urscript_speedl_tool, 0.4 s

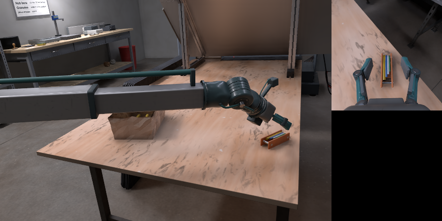R 333 386 813, 66 63 41, 52 0 -85, 68. Camera 464, -3 36 93, 100 10 0

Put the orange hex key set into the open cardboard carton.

speedl(in_tool([-0.060, -0.001, 0.047, -0.02, 0.00, 0.02]), a=5)
rq_move(112)
